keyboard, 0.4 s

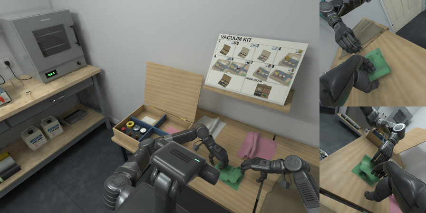R 411 836 492, -12 99 8, -80 -14 58, 57, tips 15 11 124, 21 83 125, 4 83 125, -13 83 121, -27 85 109. L 271 875 586, 5 100 -5, -78 8 62, 31, tips 15 -23 124, 21 -70 125, 4 -70 126, -13 -71 122, -27 -72 109. Base. Camera 903, -3 60 80, 100 6 0

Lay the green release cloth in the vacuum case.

L> d1 f10
